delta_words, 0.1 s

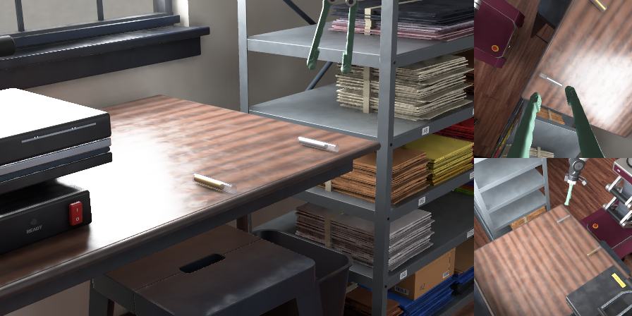R 176 274 1453, -15 98 14, -99 -16 4, 50. Camera 1184, -1 31 95, 100 3 0

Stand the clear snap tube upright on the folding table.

R left 2 down 26 away 3 cw 25 tipleft 9
